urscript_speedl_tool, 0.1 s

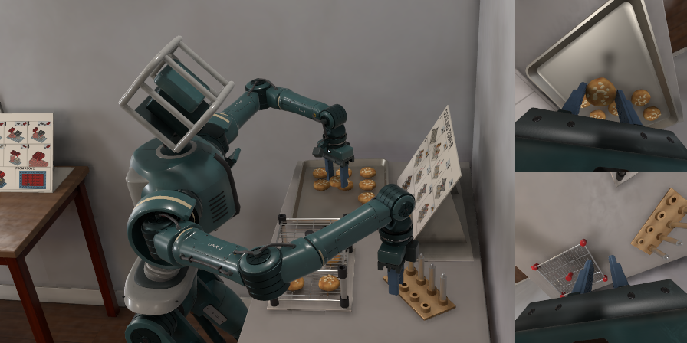R 194 945 1141, 0 100 0, 43 0 90, 29. L 126 1027 1746, 0 100 0, -59 0 81, 52. Base. Camera 1127, -5 49 87, 99 11 0

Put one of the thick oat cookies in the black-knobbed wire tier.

speedl(in_tool([0.000, 0.000, 0.000, 0.00, 0.00, 0.00]), a=5) # right
rq_move(189) # right
speedl(in_tool([0.118, -0.120, -0.111, 0.00, 0.00, 0.00]), a=5) # left
rq_move(136) # left
set_base([0.000, 0.000, 0.00])
